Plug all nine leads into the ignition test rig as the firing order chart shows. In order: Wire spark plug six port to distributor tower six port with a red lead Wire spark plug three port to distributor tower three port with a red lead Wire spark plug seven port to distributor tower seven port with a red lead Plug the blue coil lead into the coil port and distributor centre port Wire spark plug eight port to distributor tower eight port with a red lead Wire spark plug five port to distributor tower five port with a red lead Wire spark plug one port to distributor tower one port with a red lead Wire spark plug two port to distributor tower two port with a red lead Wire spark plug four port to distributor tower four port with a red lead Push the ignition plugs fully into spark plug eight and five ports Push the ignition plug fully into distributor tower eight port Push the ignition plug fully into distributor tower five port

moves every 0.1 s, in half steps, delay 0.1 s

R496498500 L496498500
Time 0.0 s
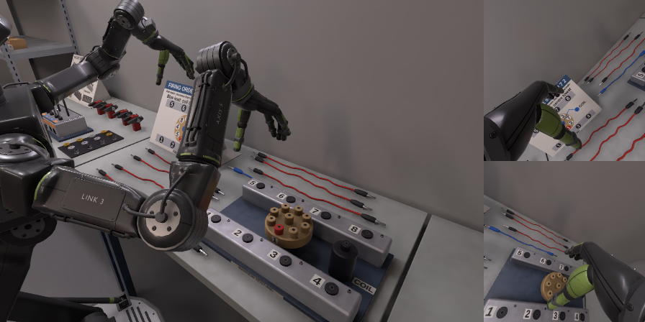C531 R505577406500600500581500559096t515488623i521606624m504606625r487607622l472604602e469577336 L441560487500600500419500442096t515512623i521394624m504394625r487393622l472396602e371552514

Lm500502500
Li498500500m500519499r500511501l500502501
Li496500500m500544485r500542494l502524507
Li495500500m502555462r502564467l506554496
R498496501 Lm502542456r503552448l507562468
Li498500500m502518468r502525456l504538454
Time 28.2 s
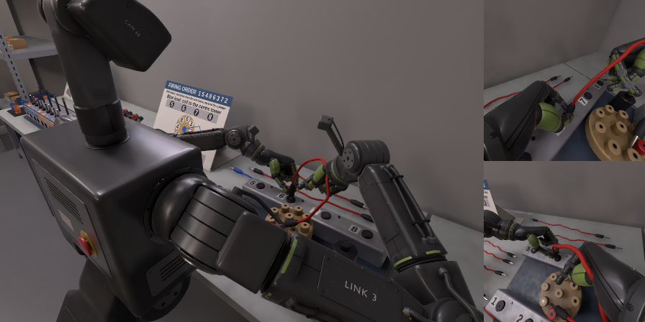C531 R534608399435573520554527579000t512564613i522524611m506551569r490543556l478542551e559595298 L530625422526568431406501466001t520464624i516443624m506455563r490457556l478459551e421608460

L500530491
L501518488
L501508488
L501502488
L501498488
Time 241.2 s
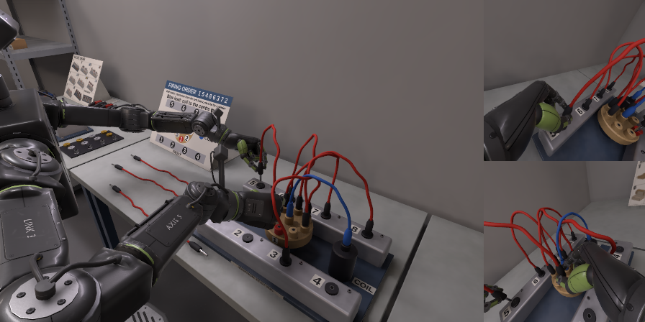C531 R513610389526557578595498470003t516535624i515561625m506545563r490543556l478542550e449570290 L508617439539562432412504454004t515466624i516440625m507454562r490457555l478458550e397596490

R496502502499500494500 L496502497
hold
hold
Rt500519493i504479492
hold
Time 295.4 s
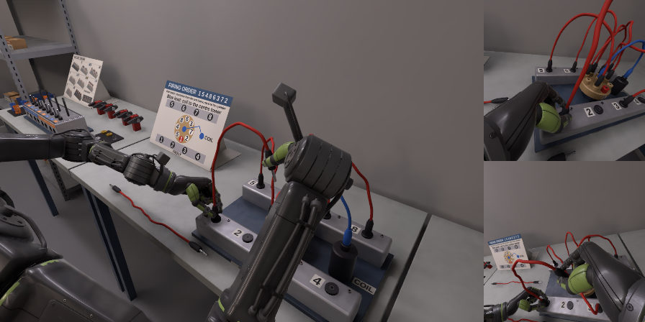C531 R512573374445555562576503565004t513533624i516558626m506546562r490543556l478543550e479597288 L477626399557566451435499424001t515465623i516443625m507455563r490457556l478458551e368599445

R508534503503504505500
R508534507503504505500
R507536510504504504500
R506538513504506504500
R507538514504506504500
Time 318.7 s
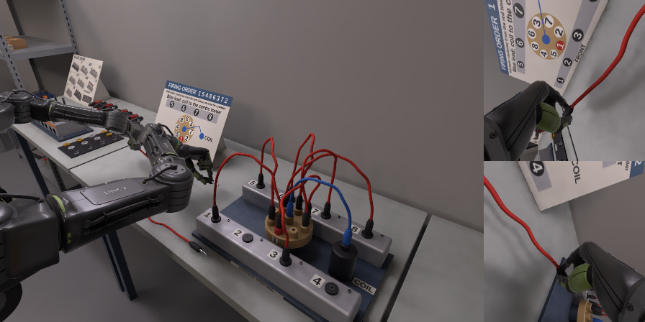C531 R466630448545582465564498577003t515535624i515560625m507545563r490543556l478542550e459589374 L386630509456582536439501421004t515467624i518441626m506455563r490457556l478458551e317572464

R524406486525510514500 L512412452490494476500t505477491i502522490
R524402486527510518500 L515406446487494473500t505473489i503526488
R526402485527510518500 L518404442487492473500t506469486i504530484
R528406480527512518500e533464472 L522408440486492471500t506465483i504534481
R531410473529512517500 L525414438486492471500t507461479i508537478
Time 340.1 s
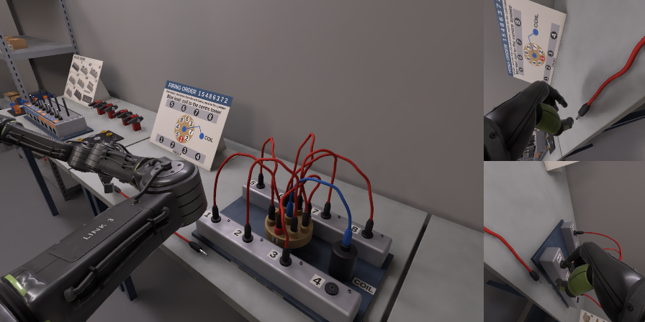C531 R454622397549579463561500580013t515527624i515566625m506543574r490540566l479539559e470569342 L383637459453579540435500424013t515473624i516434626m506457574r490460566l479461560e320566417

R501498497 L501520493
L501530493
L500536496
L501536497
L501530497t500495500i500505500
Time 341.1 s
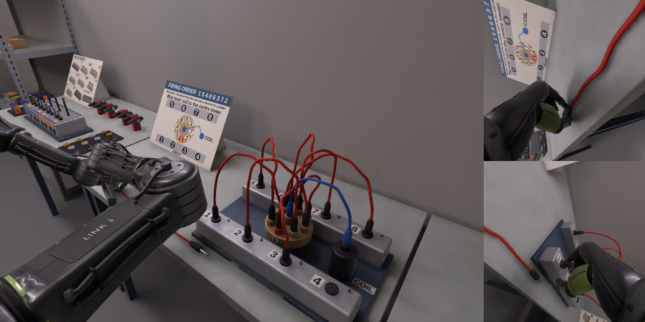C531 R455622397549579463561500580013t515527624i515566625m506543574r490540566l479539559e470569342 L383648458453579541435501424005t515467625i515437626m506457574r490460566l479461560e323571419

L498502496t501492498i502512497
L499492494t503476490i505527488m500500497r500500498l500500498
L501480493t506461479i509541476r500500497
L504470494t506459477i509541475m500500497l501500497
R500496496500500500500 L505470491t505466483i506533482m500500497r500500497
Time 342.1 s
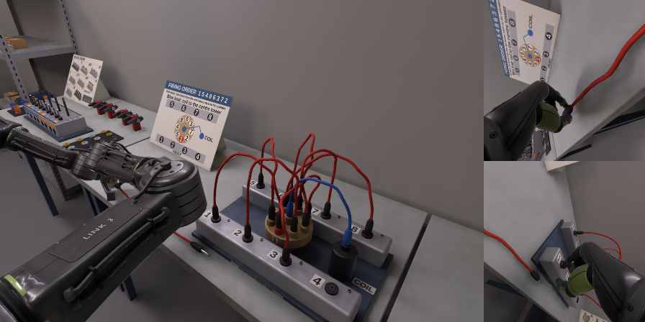C531 R454622397549579463561500580013t515527624i515566625m506543574r490540566l479539559e469569342 L384643457453579540435500424002t515465624i519440626m506456568r490460561l479460555e322569418

Lt504479492m500500497r500499497l500499498
R501500497
R497504499 L492498502
R494510501 L479498508m500499498r500499499l500499499e483496493
R489520505e486526507 L463500516500498500500e471494490
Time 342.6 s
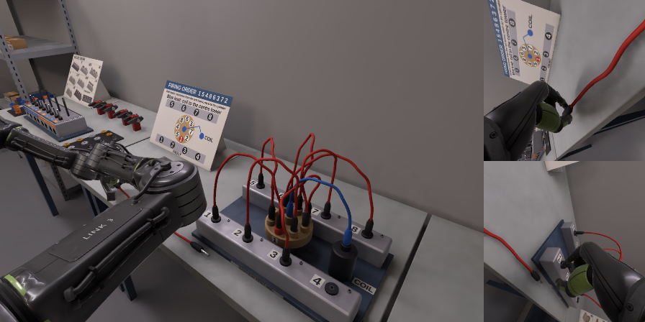C531 R454623397549579463561500580013t515527624i515566625m506543574r490540566l479539559e469570342 L383643457453579540435500424003t515466624i517440626m506456564r490459557l478459552e321569418

R487528511e481540507 L452500524500496500500e464498482
R484534512e476540510 L444502526500494500500t504478492r500498499e457502485
R482534513e471540510 L444500526e456508479
R482534513e470542508 L454502520500496500500e463514478
R482534513 L468500516
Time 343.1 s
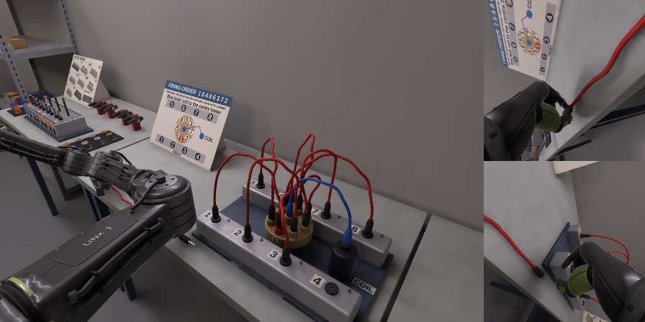C531 R450631401549579462561500579013t515527624i515566625m506543574r490540566l479539559e464579344 L370644464452579538438500422003t515466624i517440626m506455563r490457556l478458551e311569414

R487526509503500501500 L484498508
R492518506e483524502
R496508502e489516501
hold
hold
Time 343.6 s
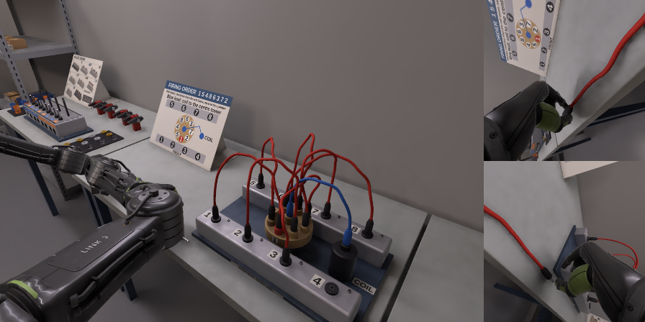C531 R447638404549579463561500579013t515527624i515566625m506543574r490540566l479539559e459585345 L366645466451579537439500421003t515466624i517440626m506455563r490457556l478458551e308570412

hold
hold
hold
R502506495
R502516490e496522497
R502528490e495536494
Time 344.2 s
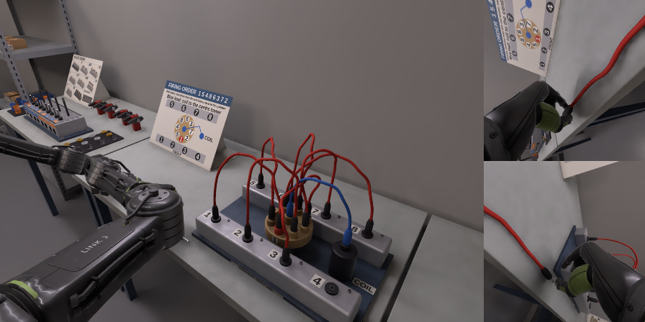C531 R447638404549579463561500579013t515527624i515566625m506543574r490540566l479539559e459586345 L366645466451579537439500421003t515466624i517440626m506455563r490457556l478458551e308570412

R502534490
R503534492500500500500
R501530493t500504500i500496500e491526495
R500520496e491522495
R500510496t500504500i500496500 Lt505478491i503521491
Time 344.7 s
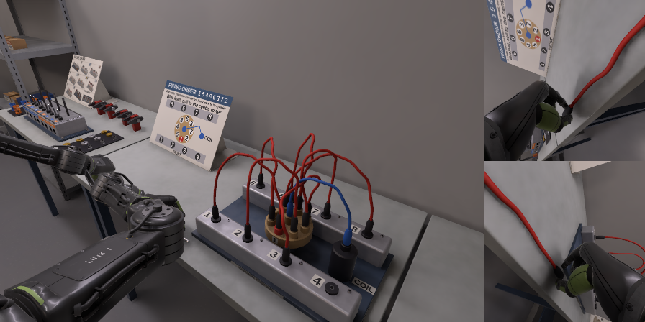C531 R447648402549579463561500579010t515529624i515565625m506543574r490540566l479539559e458595343 L366645466451579537439500421003t515466624i517440626m506455563r490457556l478458551e308570412

R501502497500500500500t500504500i500495500
Rt501504500
Rt501504500i501494500 Lt504479492i498523490
R498500496t501501500i501497499 L501496497
R498490496t502517494i503482493m500500498r500501498l500501499 L500490496t505479492i495524489
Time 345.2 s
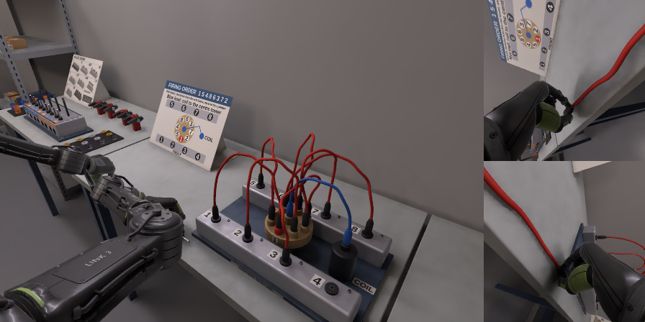C531 R448648402549579463561499579005t515532625i515562626m506543574r490540566l479539559e458595343 L366645466451579537439500421001t516465624i528442626m506455563r490457556l478458551e308570412

R496476497t504532485i507467483m500500497r500500497l500500498 L500480496t507479492i490523489
R496456500t505538480i507465480l501500497 L499468498t511481492
R496446500t504530486i506471486m500500497r500500497l501500497 L499462498t512479492i499523490
R497454499t502521492i504478491m500500497r500500497 L500468496t507477491i502520492
R499468498t502519493i504480492m500500497r500500497l500500498 L503478496t501477491
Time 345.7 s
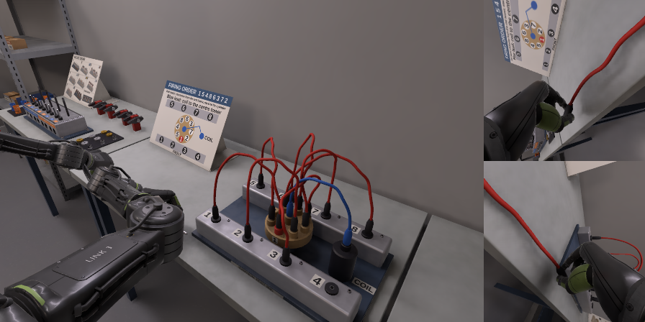C531 R447640403549579463561500579002t515535624i516559625m506544571r490540563l479539557e459591344 L366639466451579537439500421003t522466624i518441626m506455563r490457556l478458551e306569411

R499482498m500500497r500500497l500500498 L501488497t499478492i500522491
Rm500500497l500500498 L501494497t498479492i504520492
Rm500500497r500501497l500501498
Li497524489
Rt505519493m500500497l500501498 Li501522491
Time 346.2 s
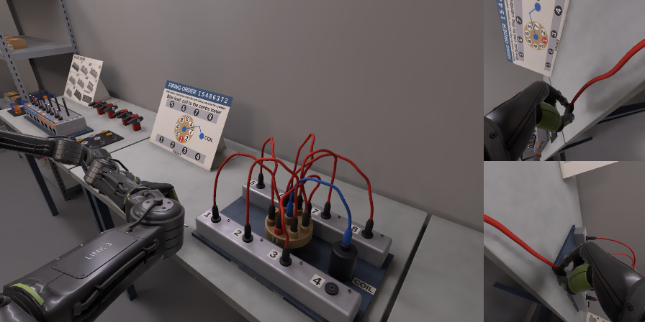C531 R446636403549579463561500579002t513535624i520560626m506544566r491540558l479540553e459589344 L366636466451579537439500421003t520465624i517440626m506455563r490457556l478458551e305569411

Rr499501499
hold
Rt505519493m500501499r499501499l500501499
Li499523490
hold
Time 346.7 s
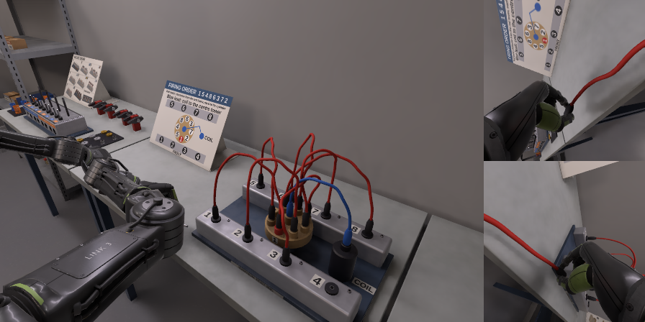C531 R446636403549579463561500579003t514534624i520560626m506544563r490542557l478541551e459589344 L366636466451579537439500421003t519466624i521440626m506455563r490457556l478458551e305569411

Rt506519493r500502499
hold
hold
hold
hold
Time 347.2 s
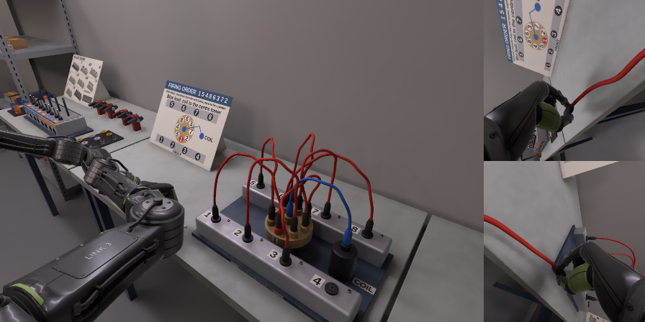C531 R446636403549579463561500579003t516534624i520560626m506545563r490543556l478541551e459589344 L366636466451579537439500421003t518465624i522440626m506455563r490457556l478458551e305569411

Lt505478491i498524489
hold
Li499523490
Li503521492
Rt505519492 Lt500478492i503520492
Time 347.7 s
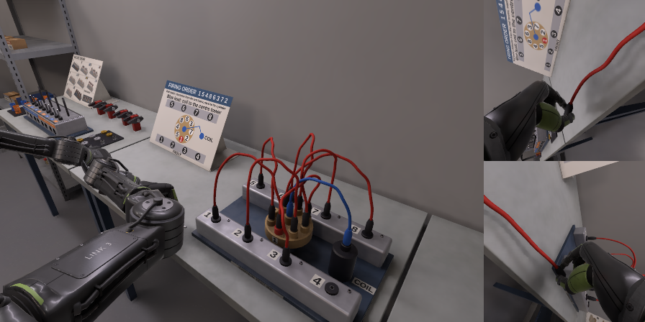C531 R446636403549579463561500579003t517534624i520560626m506545563r490543556l478541551e459589344 L366636466451579537439500421003t522466624i516441626m506455563r490457556l478458551e305569411

Lt498478492i501521491
hold
hold
hold
hold
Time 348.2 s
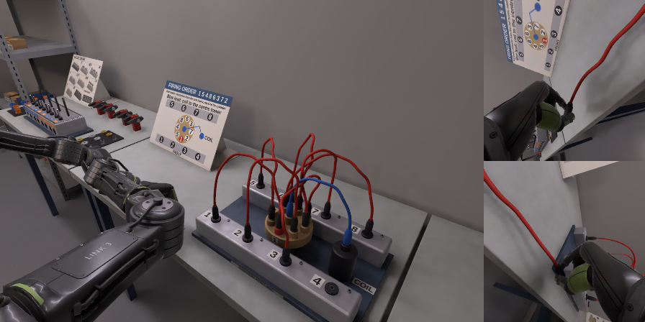C531 R446636403549579463561500579003t520534623i520560626m506545563r490543556l478541551e459589344 L366636466451579537439500421003t521465624i516440626m506455563r490457556l478458551e305569411

hold
Lt498479492
hold
R501502497 L501502497
R501508497 L502508499t497479492
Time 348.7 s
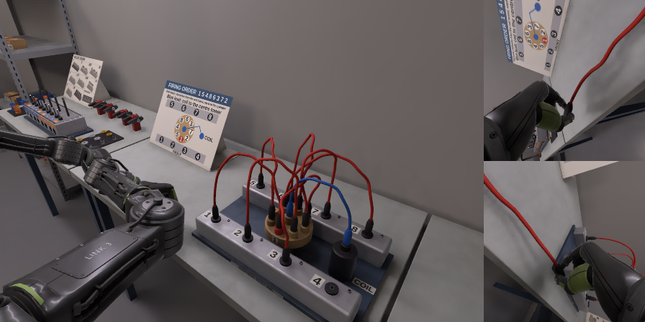C531 R446637403549579463561500579003t520534623i520560626m506545563r490543556l478541551e459589344 L366637466451579537439500421003t520465624i515440626m506455563r490457556l478458551e305569411

R501520497500502500500 L504520503500502500500
R502532499t501518494 L507532505t498480492i504521492
R503536501500502500500t500509497i499489496 L507538505500502500500t500490497i502510497
R504534498t500499500i500501500 L504536504502504499500t502500500i499500500
R503526496501502502500t501498500i501503500 L504526503t502503500i499498500
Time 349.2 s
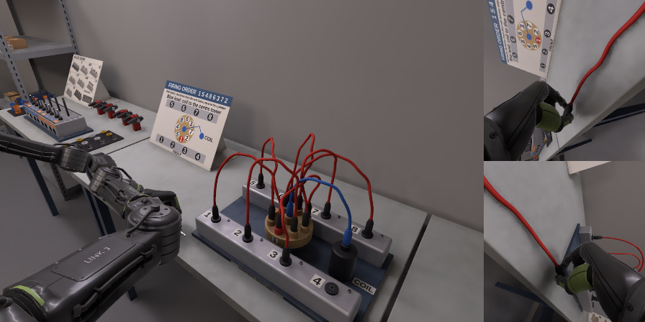C531 R447644403548579461562500578004t519533624i519560626m506545563r490543556l478541551e457593344 L367645468452579538438499422003t518466624i516439626m506455563r490457556l478458551e308571412

R501512497t501496500i501504500 L502512499t501504500i499497500
R501502497502502499500i501503500 L501500497t499507500i500494499m500501503r500502502l500501502
Rt500498500i500503500m500500501 Lt498507500m500500504r500501504l501502503
R499496498500500500500t498498500i498502500m500499505r500499502l501498503 L499496498t497507500i500497499m500503506r500502507l501503504
Rt497498501i497502500m500500506r500498506l500498505 Lt496504500i499500500m500501506l501501505
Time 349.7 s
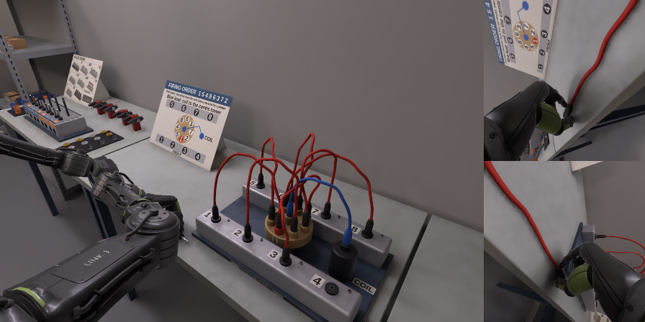C531 R447647403548579461563500577011t520529624i520565626m506545564r490543556l478541551e456595343 L367648468452579539437500422014t518473624i515433625m506456566r490458559l478460554e310572413

Rt496498501i497501500m500500506r500498504l500499504 Lt498500500i500501500m500500504
Ri497501500m500500506r500498506l500499506 Lt499498500m500499504r500500502l500500503
Rt498500500m500499505r500499505 Lm500499504r500500502
Rr500499505 Lt500498500i500501500m500500502l500500502
Rr500500502 Lm500500502r500500502
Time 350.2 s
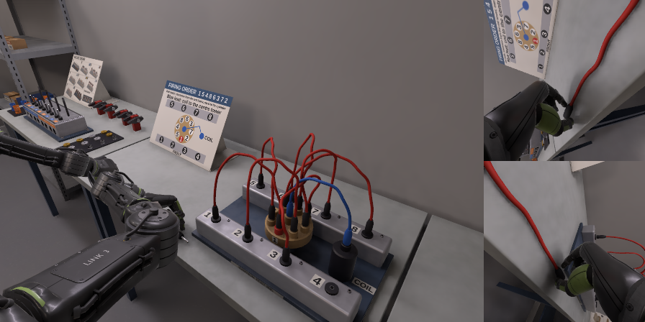C531 R447647403548579461563500578013t516527625i516567626m507543573r490540564l478539559e456595343 L367647469452579539437500422014t515474624i515433625m506457573r490459564l479461559e309572413

R500498496r500500501 L501496497500498500500r500501501
R502498495500502500500 L502496499500496500500r500501501
R504500494500504500500 L503496501500492500500e515496508
R505500493500506500500t500501500i500498500 L502500499500486500500t500499500i500502500e521492512
R505502493t500505500i500494500e497496504 L502500499500486500500t500495500i500505500
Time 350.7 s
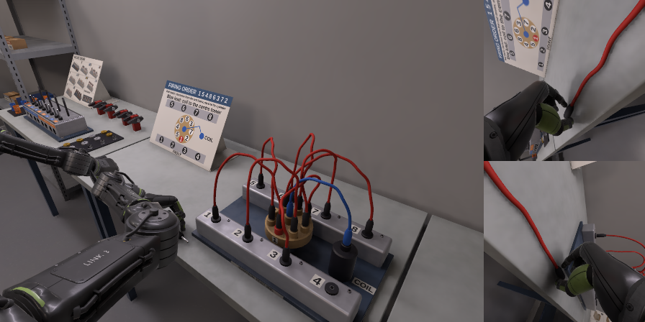C531 R448647403547579460565500576012t515528624i515567626m507543574r490540566l478539559e456595343 L368648469450579536442500418012t515473624i515434626m506457574r490460566l479461560e312571414

R504506496502504499500 L500500500501490502500i500505500
R503504496t499505500i500493500 L500502500t499495500i500506500
R500502496t500505500i501493500 L499502498500498500500t500495500i501506500
Rt500501499i500497499 Lt500500499i500502500
Rt502518494i503480492m500500499r500500499l501501499 Lt502483494i503518493m500500498r500500499l500500499
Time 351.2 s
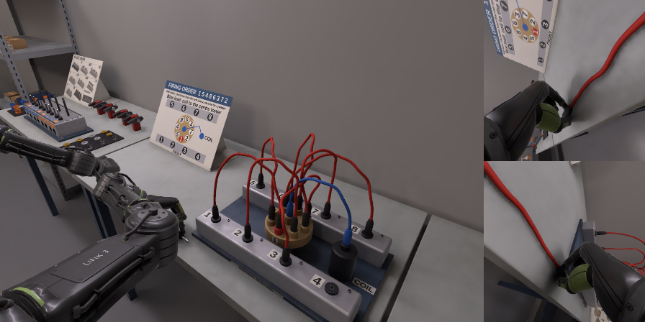C531 R448648402546579460567499575005t515532625i515561627m507543574r490540566l478539559e456595344 L368648469448579533446500416005t515468625i515439626m506457574r490460566l479461560e315571415

R502502495499500503500t504533484i507466481m500500497r500500497l501501497 Lt504467485i506533483m500500497r500500497l501500497
R500500496t506543476i509458473 L498498496t506458477i509541474m500500497
R498490496m500500497r500500497 L500490496m500500497r500500497
R497478499i509459474m500500497r500500497l500500498 L504476494t507458477i509541474m500500497r500500497l500500498
R496462502t506537480i508461477m500500497l500500498 L506460495t505466483i507535480m500500497l500500498
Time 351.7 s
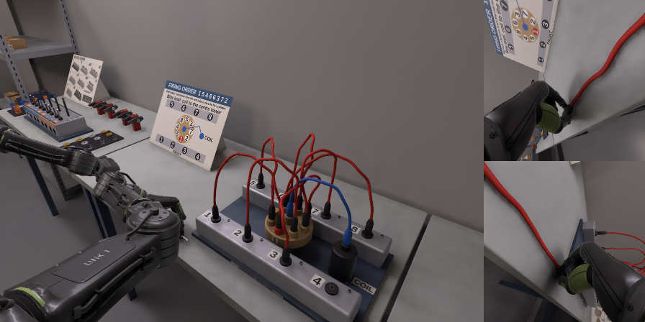C531 R448646402546579459567500575001t514535623i516560626m507544570r490540562l479540556e456594344 L368646469448579533446500416002t515465624i516441625m507457570r491460562l479461556e314571415

R492450502t505530486i506467482m500500497r500500497l500501498 L506448495t504473489i505529486m500500497r500500497l500500498
R492450502t504522491i504474488m500500497r500501497l501501498 L507450492t503481493i504521491m500500497r500500497l501499498
R496464500t504518493i504478491m500500497l500501498 L507462492m500500497l500499498
R498478501m500500497r500501497l500501498 L504478496i502521491m500500497r499499497l500499498
Rm500500497l500500498 L501490497
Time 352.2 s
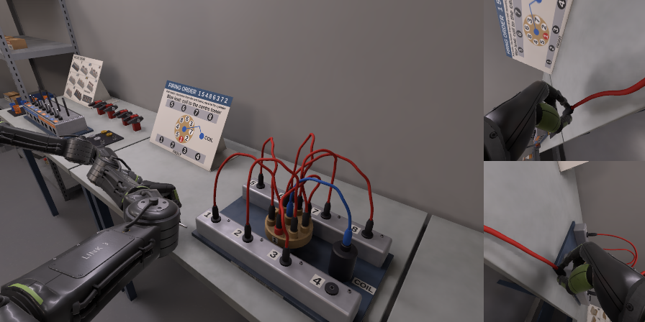C531 R447637403545579459567500575001t513535623i524559626m507544566r490541558l479541553e456590345 L369636468448579533446500416002t514466624i521441626m507457566r491460559l479460553e312568414

Rt507518494i493478490m500501498r500501498l500501498 Lt506480493m500499498l500499498
hold
Rt512517494i494478489m500501499r499502499 Li502520492r500498499
Rt513520493i501479491
Rt509522492i503481492
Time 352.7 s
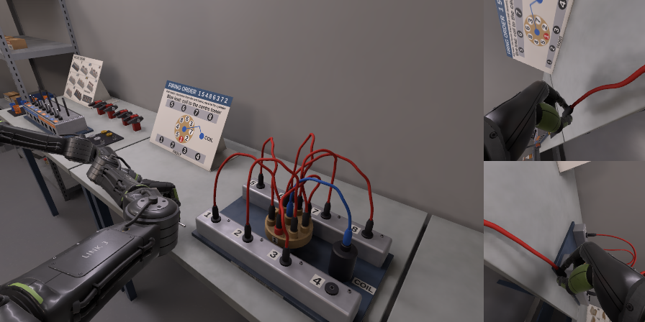C531 R447636404545579459567500575004t518532624i518558626m507545563r490543556l478542551e456589345 L369636468448579533446500416004t515467624i516441625m507456563r490458556l478459551e312568414

hold
Rt502522492i496478490
Ri501480492
hold
hold
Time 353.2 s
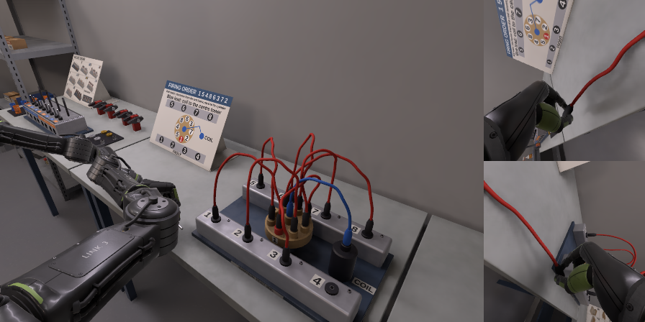C531 R447636404545579459567500575004t520533624i516559626m507545563r490543556l478542551e456589345 L369636468448579533446500416004t517467624i516441625m507456563r490458556l478459551e312568414

hold
Rt500520493i504480492
hold
hold
Rt498520492i503479491
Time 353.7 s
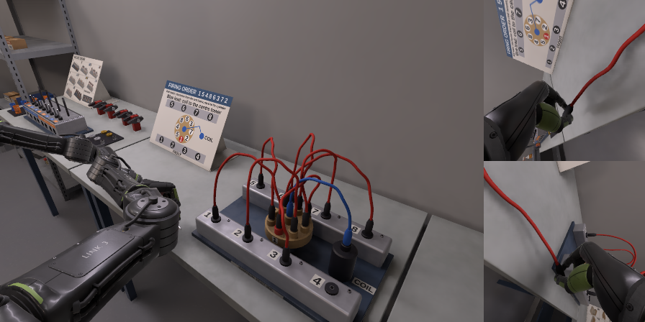C531 R447636404545579459567500575004t520533624i517559626m507545563r490543556l478542551e456589345 L369636468448579533446500416004t517467624i516441625m507456563r490458556l478459551e312568414

hold
hold
hold
hold
hold
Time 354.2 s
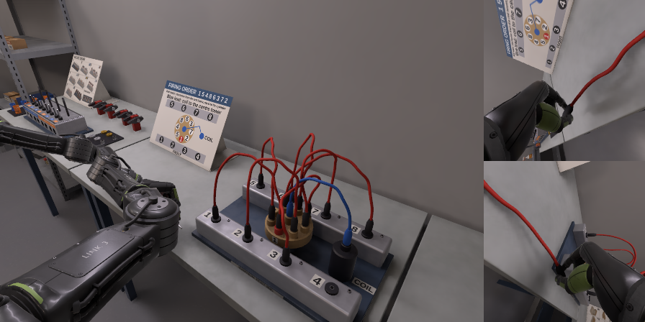C531 R447636404545579459567500575004t518533624i516559626m507545563r490543556l478542551e456589345 L369636468448579533446500416004t517467624i516441625m507456563r490458556l478459551e312568414

hold
Lt501479492m500499499r500499500
Rt499520493i504480492
Rt499518494i504482493 Lt501482494i503518493
Rt499517494i503483493 Lt501483494i503517493
Rt500516495i500483493 Lt501484495i503516494
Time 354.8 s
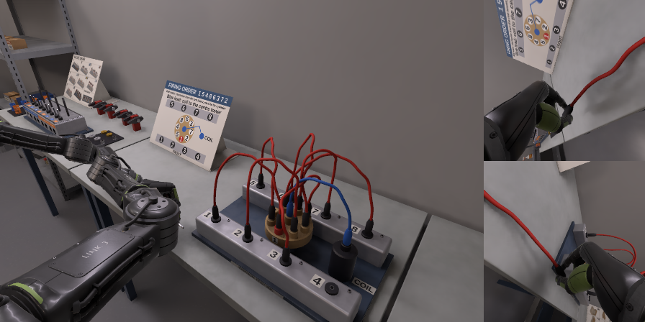C531 R447636404545579459567500575004t516533624i518559626m507545563r490543556l478542551e456589345 L369636468448579533446500416004t516467624i516441625m507455562r490457556l478459551e312568414

Rt503515495
Ri501484494 Lt501485495i503515494
Ri503485495 Li502515495
hold
Rt502515496 Li502514495
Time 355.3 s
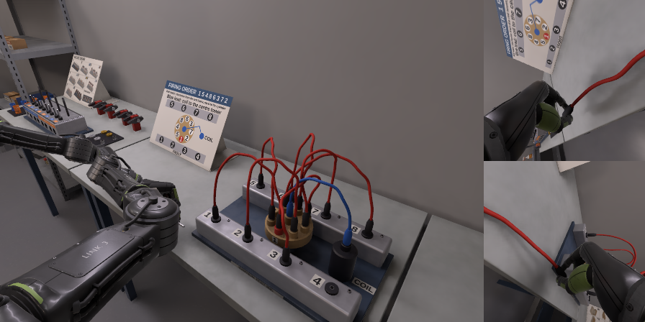C531 R447636404545579459567500575004t515533624i516559626m507545563r490543556l478542551e456589345 L369636468448579533446500416004t516467624i516441625m507455562r490457556l478459551e312568414

Lt501486496
Rt502514496
hold
hold
hold
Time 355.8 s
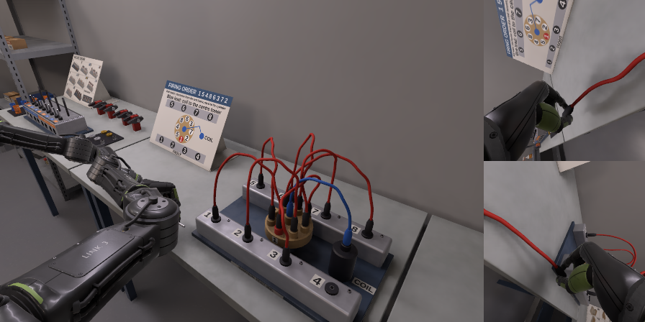C531 R447636404545579459567500575004t515533624i517559626m507545563r490543556l478542551e456589345 L369636468448579533446500416004t515467624i516441626m507455562r490457556l478459551e312568414

hold
R501488493504500503500 L504486496496500497500
R501474488507500505500 L508474494495502494500
R504456485512502510500e532476493 L513458491490502489500
R506442481516504514500e543456492 L517444489486504485500
R506432477517504516500t503516495i501484494e549448487 L522434489485504483500
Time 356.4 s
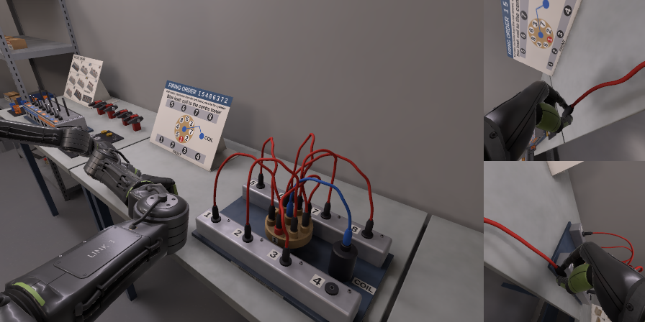C531 R447628402539585466567498574004t515533624i517559626m507545563r490543556l478542551e464584343 L372628467455585528445498417004t515467624i516441625m507455562r490457556l478459551e309566412

R505428478518504518500t503519493i502481492e549446482 L523432488484504481500
R507426479520504519500t504522492i503478491e547438481 L529434486483504479500
R513426476520504519500t504525490i505476489e552434474 L533434486483504479500
R519428471519504520500t504527488i505473487e554436465 L542432481481504480500e504494503
R526426467519504520500t505530486i506471485e556434455 L551428477481504480500t503485495e520474508
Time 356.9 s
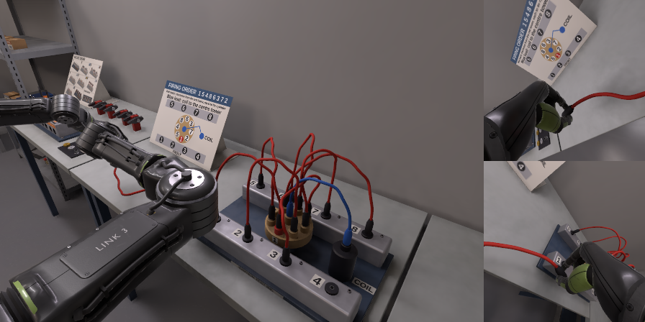C531 R449611397525595481570496571003t515533624i516559625m507545563r490543556l478542551e476571338 L380612464471594516441496419004t514467624i516441625m507455562r490457556l478459551e307563411

R530424465520504519500e556432446 L559430475481504480500e524462508
R531424464521504521500e551432437 L564428475483504479500e531474514
R531424464521504521500e549434431 L563432473480504478500e529480510
R531426464521504521500e543452430 L561434474480506478500
R534430465520502519500t504526489i505473487e541478433 L562436476483506479500
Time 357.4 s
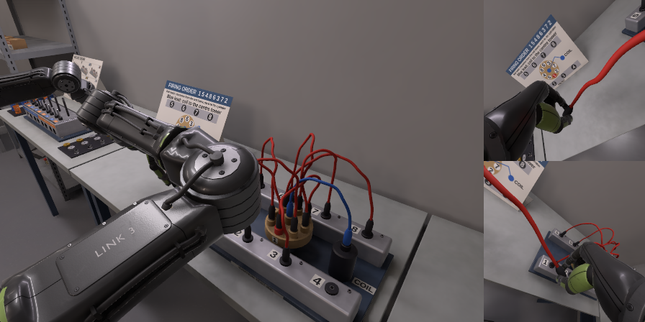C531 R456591388506600500573496568003t516534624i516559625m507545563r490543556l478542551e491552322 L398594457491600499436494423004t515467624i516441625m507455562r490457556l478459551e313556414

R540434467520502517500t502518494i503481493e539494434 L565444474484504481500
R546442471517504516500t502513496i502486495e537500435 L574452474484502481500
R548450472517504516500 L581458474485504483500
R552454474517502516500 L582460471487504482500
R554456473516502514500 L578462468488502484500
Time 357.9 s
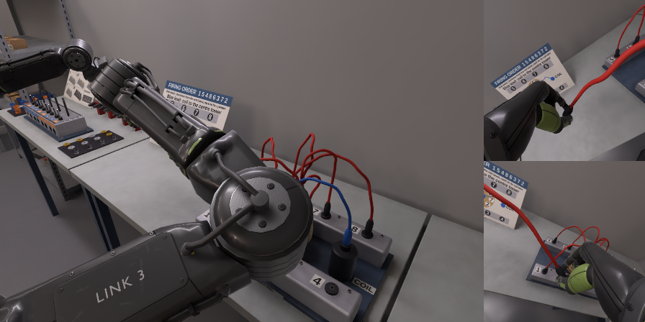C531 R469574381488597520576496565004t516533624i516559626m507545563r490543556l478542551e503551299 L421580449510598482432494427004t515467624i516441625m507455562r490457556l478459551e328550418

R554454473516504514500 L579462470488504484500
R552456474517502516500 L581462469487504482500
R552460474516502514500 L581464469485504483500
R552464474516504514500 L581466469486502485500e563486500
R552476474515502513500 L579476470488502486500
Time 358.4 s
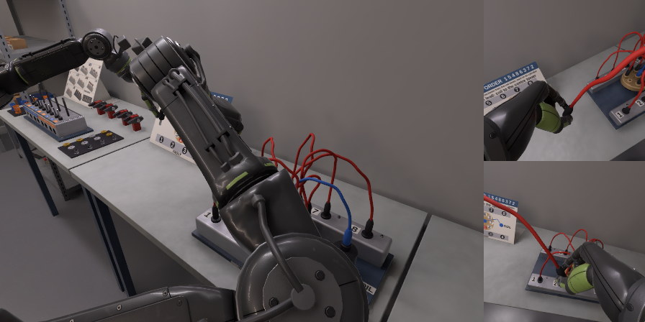C531 R482563376477591533578497563004t517533624i516559626m507545563r490543556l478542551e508554285 L441571442522593470429494430004t515467624i516441625m507455562r490457556l478459551e340548419

R554486473512502512500 L576486469491502487500t504485495
R554494473512502512500 L573492471489502487500
R553500476512502512500 L572492474489502487500
R551500477512502510500t500514496 L573494473491502487500
R548500476512502510500 L573494473491502487500e558504491
